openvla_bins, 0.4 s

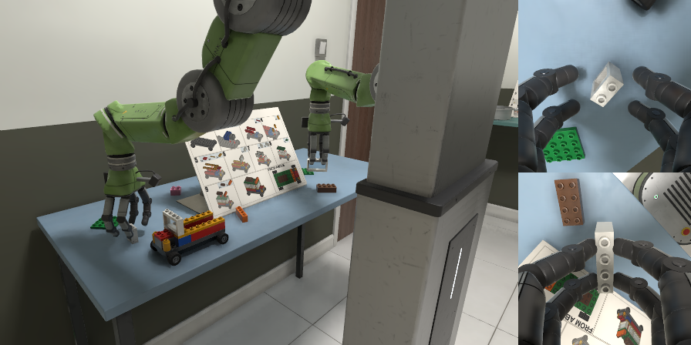R 184 -42 1049, 1 95 32, -4 32 -95, 10, tips 19 -12 146, 18 13 146, -18 13 146, -18 -13 146. L -312 129 803, 0 95 31, -22 30 -93, 47, tips 19 32 146, 18 -31 146, -18 -32 147, -18 32 147. Base. Camera 413, 0 -95 -31

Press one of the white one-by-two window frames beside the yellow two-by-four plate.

128 128 128 128 128 128 0 128 128 128 128 128 128 128 128 128 128 128 128 126 127 130 129 175 143 96 128 128 128 128 128 128 128 128 128 128 128 128 128 128 128
